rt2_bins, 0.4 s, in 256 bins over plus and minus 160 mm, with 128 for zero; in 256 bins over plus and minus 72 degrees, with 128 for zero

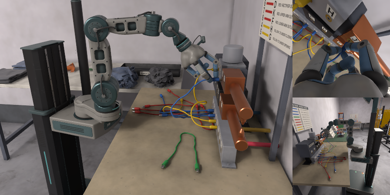R 630 56 274, 60 13 -79, 21 -98 0, 3, tips 0 -11 158, 29 0 157, 0 11 157, 23 0 98. Base. Camera 758 -962 601, -35 86 -38, 93 36 -2

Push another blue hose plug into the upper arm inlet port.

0 140 131 128 128 128 128 255 128 116 135 128 128 128 128 128 128 128 128 128 128 128 128
